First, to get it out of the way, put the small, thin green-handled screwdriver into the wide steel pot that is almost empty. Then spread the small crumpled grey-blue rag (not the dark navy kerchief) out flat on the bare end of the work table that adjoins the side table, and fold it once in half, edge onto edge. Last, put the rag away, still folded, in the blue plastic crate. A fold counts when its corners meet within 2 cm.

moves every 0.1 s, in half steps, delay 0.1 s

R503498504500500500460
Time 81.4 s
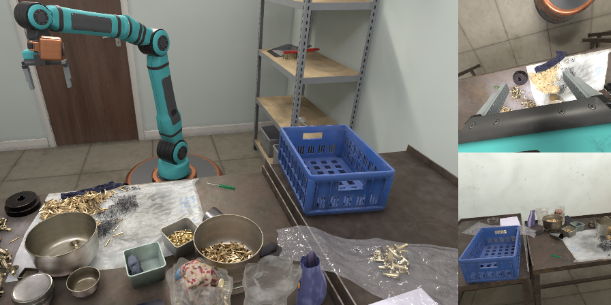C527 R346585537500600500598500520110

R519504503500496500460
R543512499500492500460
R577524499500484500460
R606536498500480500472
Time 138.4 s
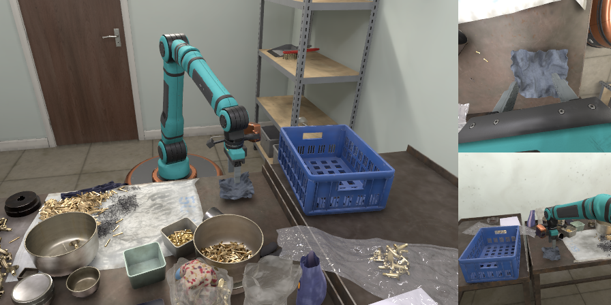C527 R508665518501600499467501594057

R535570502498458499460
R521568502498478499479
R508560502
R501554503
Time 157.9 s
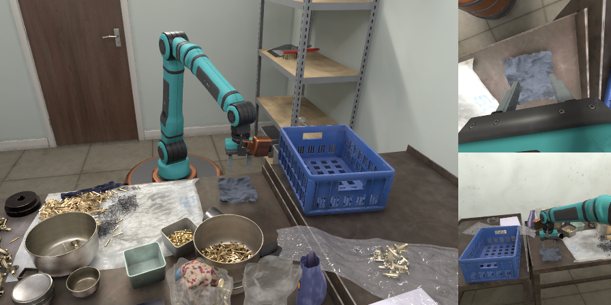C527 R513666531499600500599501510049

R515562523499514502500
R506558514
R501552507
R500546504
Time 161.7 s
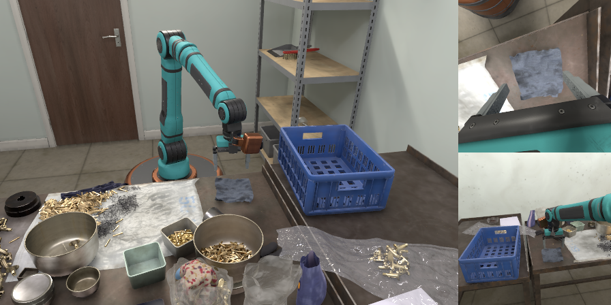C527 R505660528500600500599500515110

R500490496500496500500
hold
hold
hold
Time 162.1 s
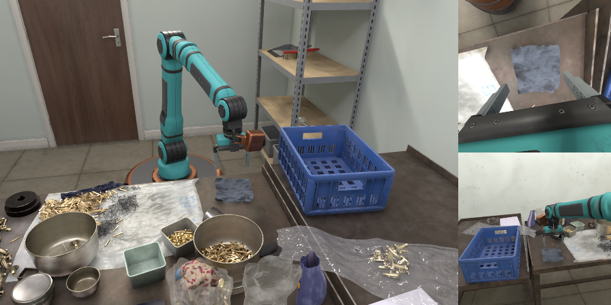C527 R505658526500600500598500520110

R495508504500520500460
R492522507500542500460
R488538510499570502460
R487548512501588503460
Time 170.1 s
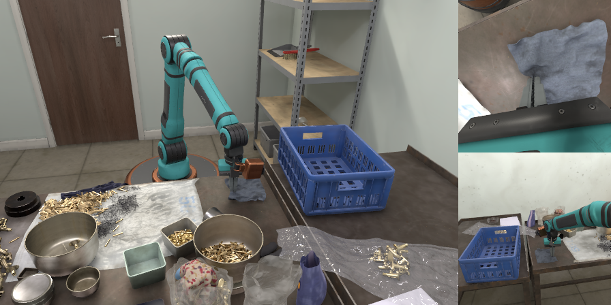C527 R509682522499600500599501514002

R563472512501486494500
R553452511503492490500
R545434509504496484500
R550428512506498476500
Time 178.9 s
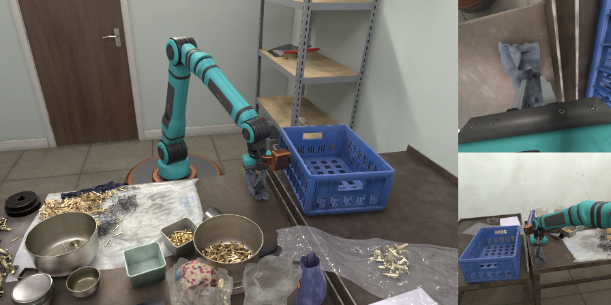C527 R532675527510599502597490520024

R477436506499500506500
R463436510499500511500
R449440517496500516500
R443444518496500516500
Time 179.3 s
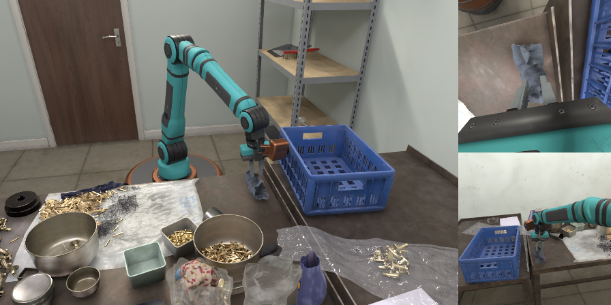C527 R527665528506600501598494520024

R457462514495500513500
R476478508498500508500
hold
hold
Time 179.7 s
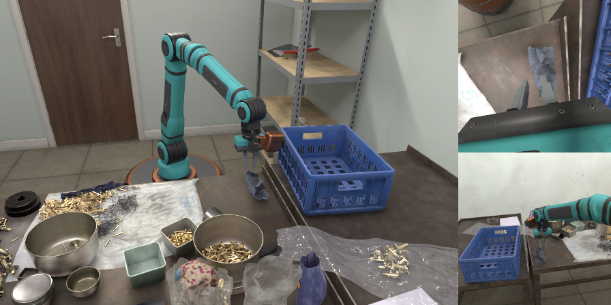C527 R522661530500600500598500520024

hold
hold
hold
hold
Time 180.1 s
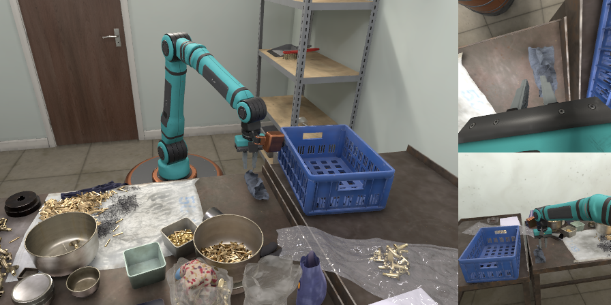C527 R522660530500600500598500520024

R502506492501522498483
R506514483499546497500
R510526471499574497500
R513530466499592497500
R512534468499600497500
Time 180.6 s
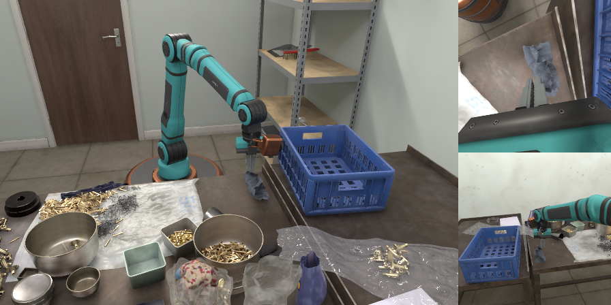C527 R523663527501600500600499500005

R511538470499596497500
R509542478499574497500
R506546483498548499500
R504554488
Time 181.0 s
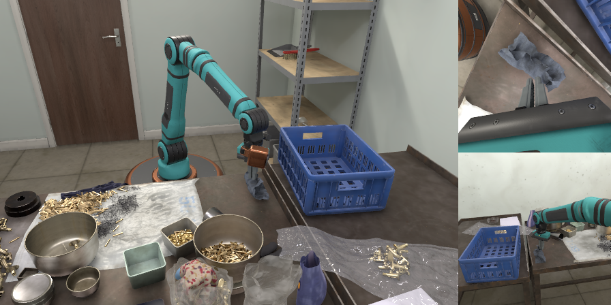C527 R525669522502600499586498450005

R501558494
R499556497500502500500
R497550501
R499534502500500500497
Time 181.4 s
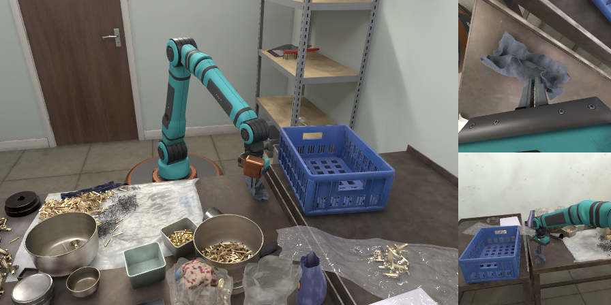C527 R526680521502600499581498441005

R499516502
R499502502498500499507
hold
hold
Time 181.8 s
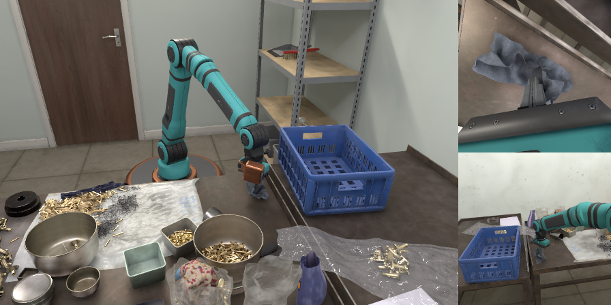C527 R526682521502600498581498441004

hold
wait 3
R500502478502500501540
R497502458503500504540
R477502452503500504540
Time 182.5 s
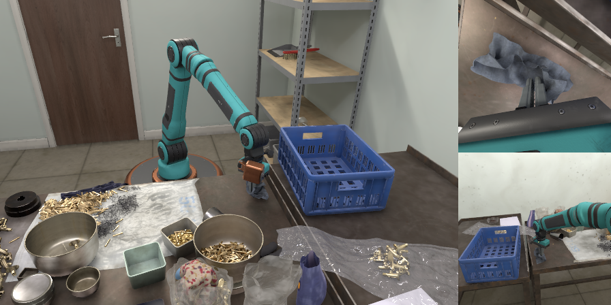C527 R526682520502600498581498441014

R457504465502500501533
R455502482
hold
hold
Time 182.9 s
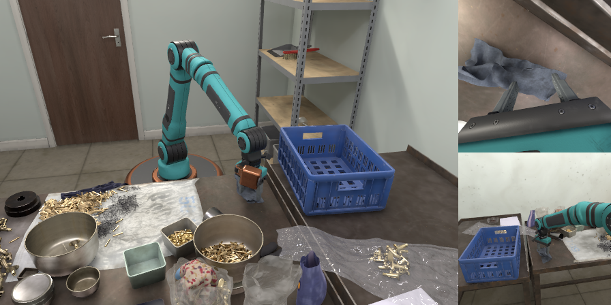C527 R522682514501600500581500441068

hold
hold
hold
hold
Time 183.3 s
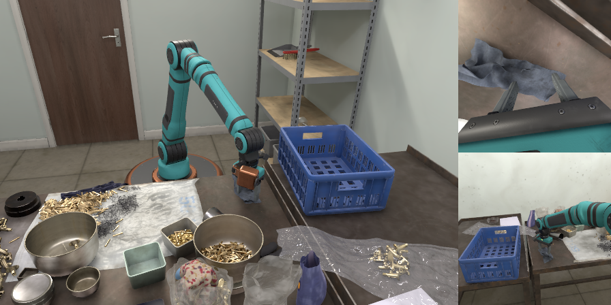C527 R520682513500600500580500441068

R497478501500500500522
R496454503500498500500
R495424509498490499500
R494410520498476499500
R490418533500450500500
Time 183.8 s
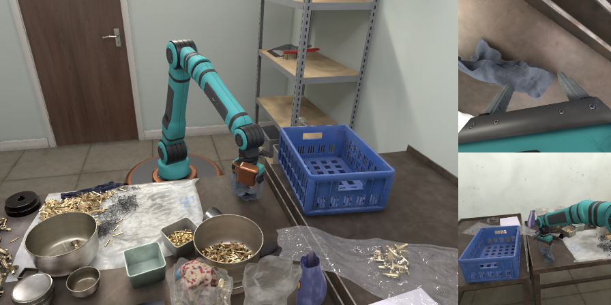C527 R520675514500600500582499443090

R487434543500426500500
R484450548502408501500
R484456553500404500500
R486464549500412500500
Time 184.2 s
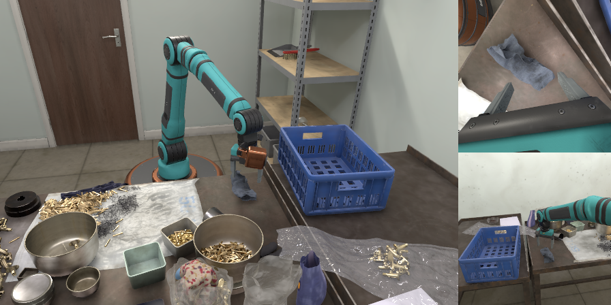C527 R518665520500600500598500480090

R487470543500428500500
R490480529500454500500
R493488514500476500500
hold
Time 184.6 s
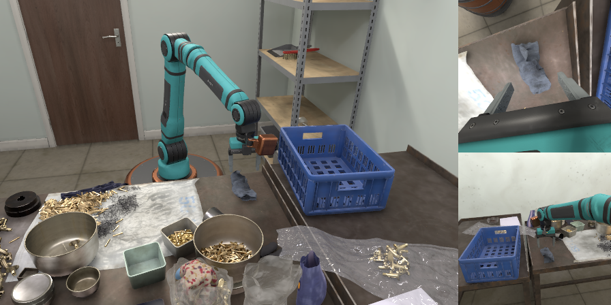C527 R517661527500600499598500518090

hold
hold
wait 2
R492506503501478498460
R485514503501454498460
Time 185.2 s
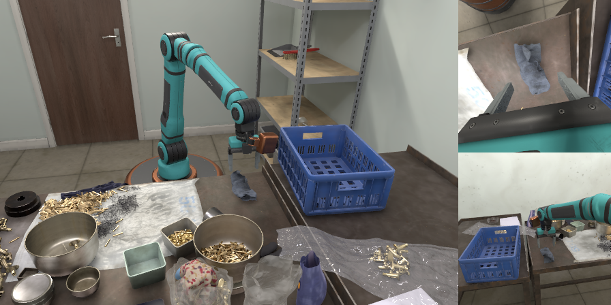C527 R517660527500600500598500520090

R476526503503424499460
R471530503503408499460
R471534503502400496465
R476536503502404496500
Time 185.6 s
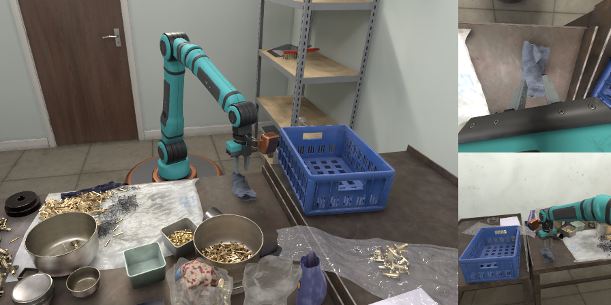C527 R513665527500600501582499558010

R480540503502426496500
R483546503501452498500
R487554503
R492558503
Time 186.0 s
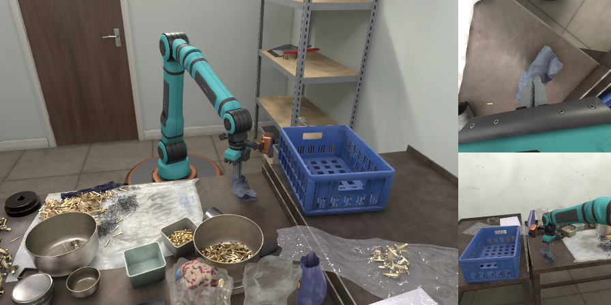C527 R510672528501600502552498585004

R496558503
R497552501
R497534501500500500500
hold
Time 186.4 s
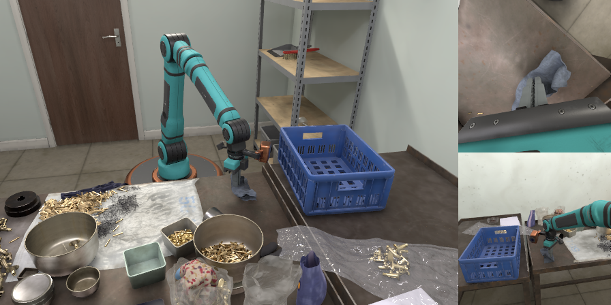C527 R510682528501600502551498586004

hold
hold
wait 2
R512502524499500502540
R523502543496500503540
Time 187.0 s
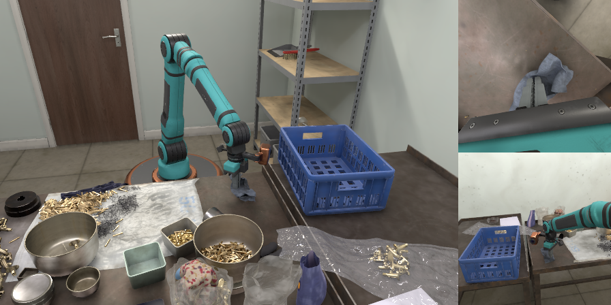C527 R510682528501600502551498586013

R522504540496500503540
R511504519497500501533
hold
hold
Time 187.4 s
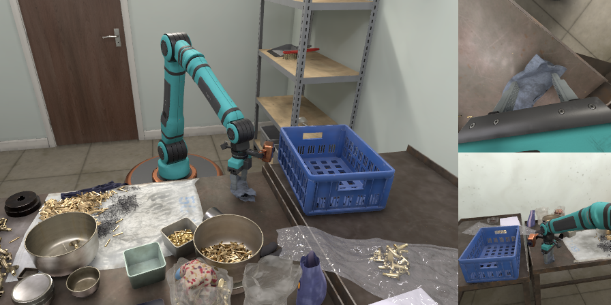C527 R513682532500600500551500586067

hold
R497502501
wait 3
R497472501501500498523
R498442499501502498500
R498408495500512500500
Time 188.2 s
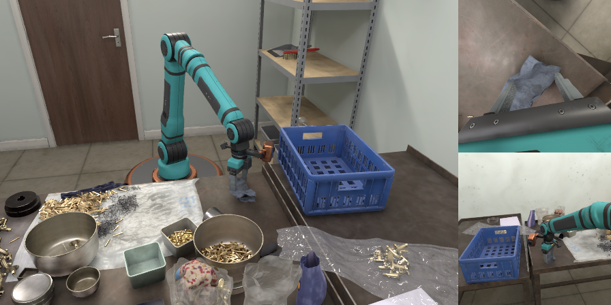C527 R513681532500600500551499586089

R499392488500528500500
R500400478500558500500
R500418469500584500500
R500438464499594502500
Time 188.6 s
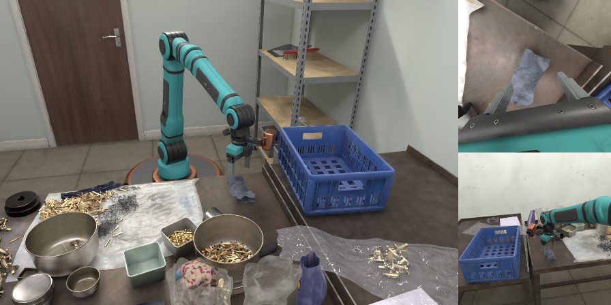C527 R513665530501600500566499575090

R498454468499586502500
R499470479499558502500
R498482490
hold
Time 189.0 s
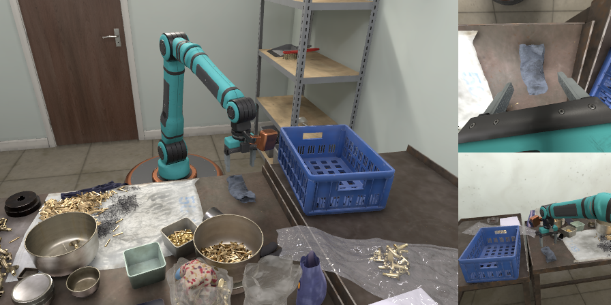C527 R513658525500600500593500538090

hold
hold
hold
R490518493500504500460
R480538483500510500460
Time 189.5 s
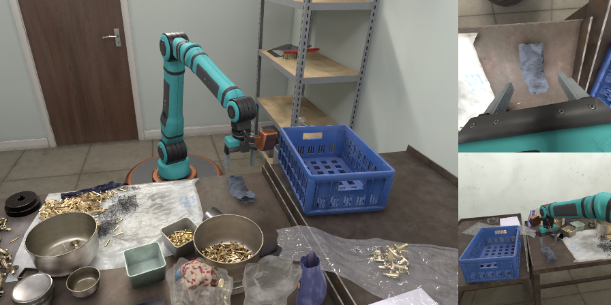C527 R513658525500600500593500537090

R469562473500514500460
R464572468498516499465
R465570471498516499500
R470558476498514499500
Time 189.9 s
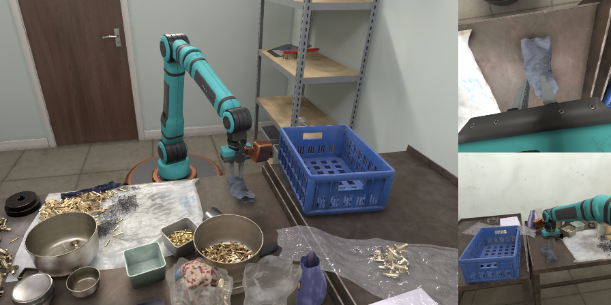C527 R508669520500600500596500529024

R479536485
hold
hold
R497498501
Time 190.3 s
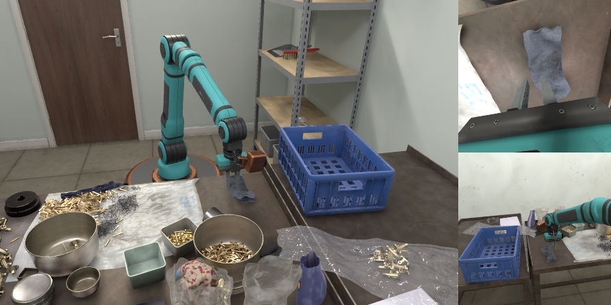C527 R506674518500600500597500525024

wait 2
R499516502500496500500
R499536502500494500500
R499548502500492500500
R497546501500492500500
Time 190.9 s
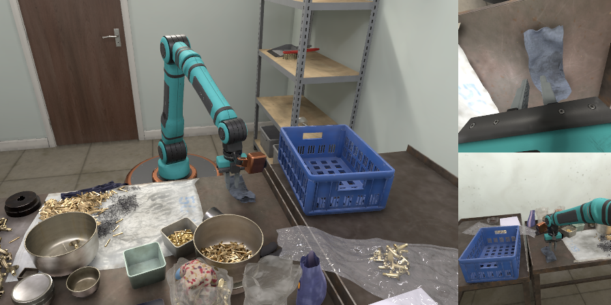C527 R506676518500600500596500527024

R497530501
hold
hold
hold
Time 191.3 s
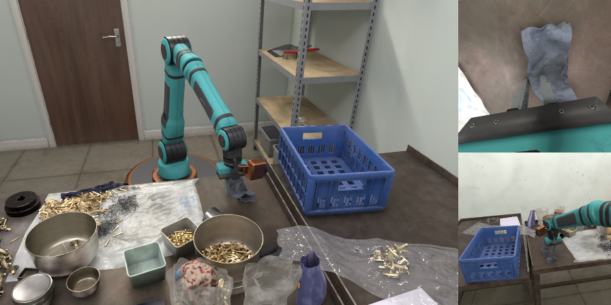C527 R505682518500600500595500530024

hold
R499502502500500500495
hold
R499502502500500500495
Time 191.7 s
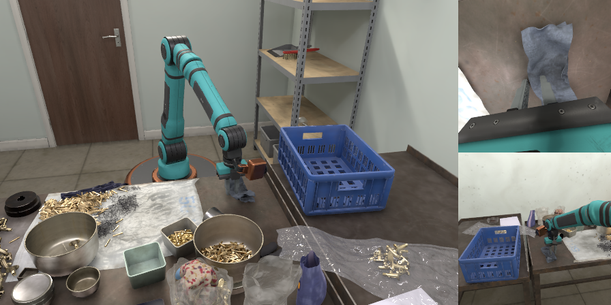C527 R506682518500600500595500530019

hold
R497502501500500500495
hold
R497502501499500502497
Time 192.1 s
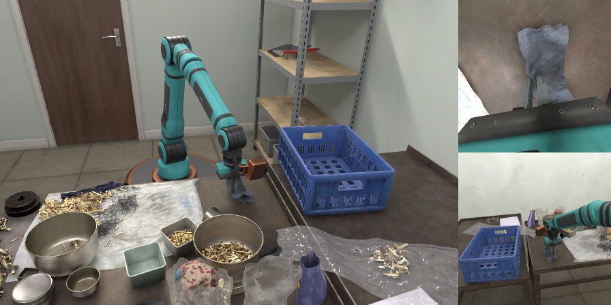C527 R506682518500600500595500530011

hold
R497504501500500500497
hold
hold
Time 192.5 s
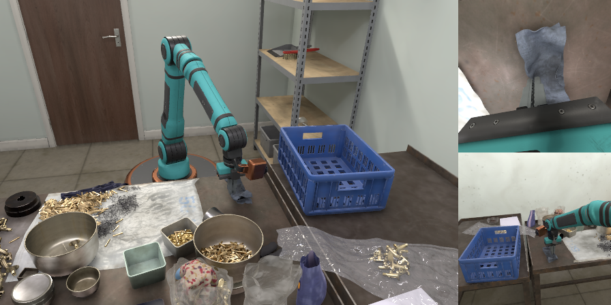C527 R506682517500600500595500530002

hold
hold
R499504502501500503505
R501492503
R505466503
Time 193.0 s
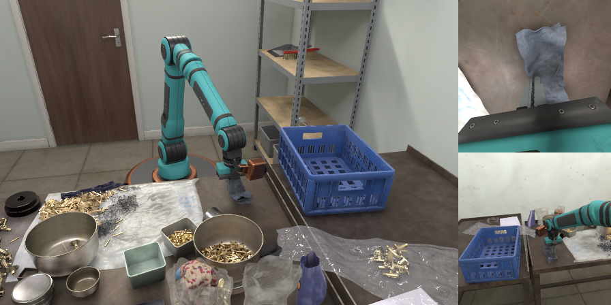C527 R506682518500600500595500530002

R512430504500502500500
R515390505498504499500
R515366505498508499500
R515354505500510500500
